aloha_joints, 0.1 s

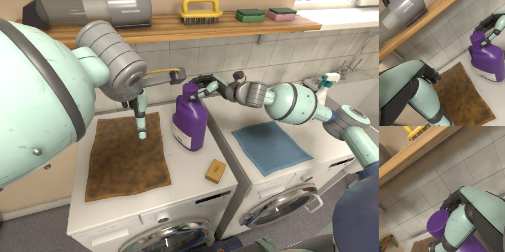R joints 83 35 -72 110 -144 53 -51, 626 19 278, 30 86 -40, 94 -33 0, 68, tips 15 6 124, 21 90 126, 4 89 125, -12 89 122. L joints -11 132 46 121 108 -68 59, 441 218 354, 0 0 -100, -100 0 0, 96, tips 15 12 123, 21 -106 124, 4 -106 125, -13 -107 122. Torso joints 354. Camera 105 215 652, 66 -24 -71, -30 -95 4
[-0.200, 2.302, 0.802, 2.108, 1.882, -1.187, 1.027, 1.00, 0.015, 0.012, 0.123, 0.021, -0.106, 0.124, 0.004, -0.106, 0.125, -0.013, -0.107, 0.122, 1.449, 0.618, -1.256, 1.924, -2.515, 0.934, -0.882, 0.71, 0.015, 0.006, 0.124, 0.021, 0.090, 0.126, 0.004, 0.089, 0.125, -0.012, 0.089, 0.122, 0.354]

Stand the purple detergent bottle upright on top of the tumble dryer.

[-0.200, 2.303, 0.802, 2.108, 1.882, -1.187, 1.027, 1.00, 0.015, 0.012, 0.123, 0.021, -0.106, 0.124, 0.004, -0.106, 0.125, -0.013, -0.107, 0.122, 1.449, 0.618, -1.256, 1.924, -2.514, 0.934, -0.882, 0.63, 0.015, 0.011, 0.124, 0.021, 0.086, 0.126, 0.004, 0.087, 0.125, -0.012, 0.084, 0.122, 0.354]
